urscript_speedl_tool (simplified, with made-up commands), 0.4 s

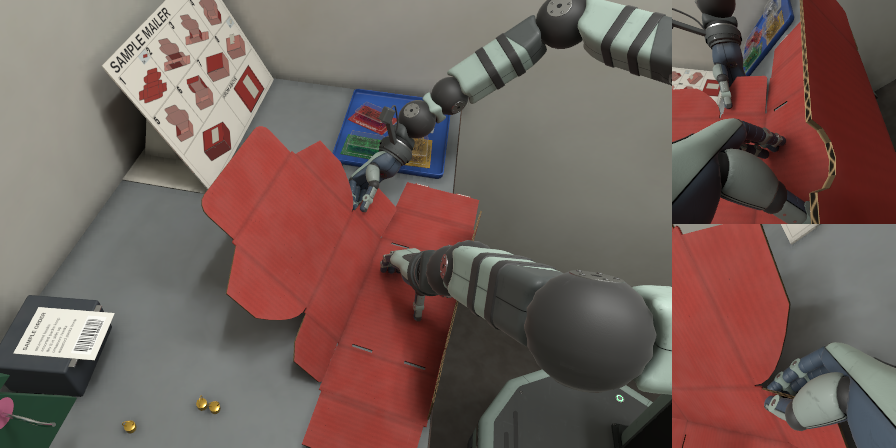R 57 692 682, -14 20 -97, -73 63 24, 0, tips 12 34 103, 18 47 105, 5 44 105, -10 42 102. L 129 731 528, -11 99 -1, 27 2 -96, 81, tips 13 11 102, 17 -86 105, 5 -89 106, -10 -90 102. Base. Camera 1504, 1 73 68, 100 -2 0

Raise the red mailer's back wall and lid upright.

right: speedl(in_tool([-0.008, -0.036, 0.003, -0.08, -0.26, -0.58]), a=5)
right: rq_move(255)
right: set_thumb([0.003, 0.000, 0.000])
right: set_index([0.001, -0.003, -0.001])
right: set_middle([0.000, 0.000, 0.000])
right: set_ring([0.000, 0.000, 0.000])
left: speedl(in_tool([0.000, 0.000, 0.000, 0.00, 0.00, 0.00]), a=5)
left: rq_move(0)
left: set_thumb([0.000, -0.003, 0.005])
left: set_index([0.000, -0.003, 0.000])
left: set_middle([-0.002, -0.002, -0.001])
left: set_ring([0.000, 0.000, 0.000])
set_base([0.000, 0.000, 0.000])
